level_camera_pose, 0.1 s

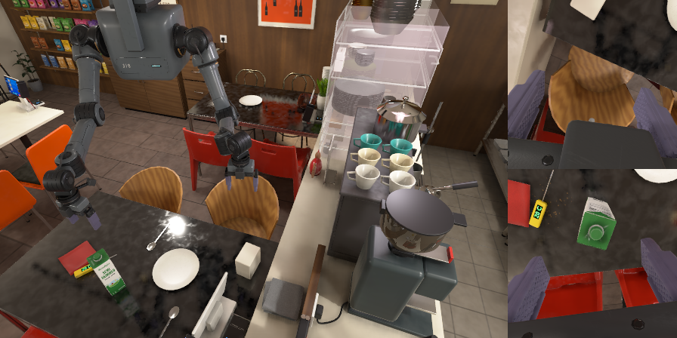R -645 807 694, 0 100 1, 95 0 -30, 94. L -65 772 833, 0 100 0, -99 0 10, 94. Base. Camera 1212, -2 63 77, 100 3 0
R339702423500600501595500470094 L484693458500600500401500510094 B500500500

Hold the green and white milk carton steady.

R337702418500600500594500465094
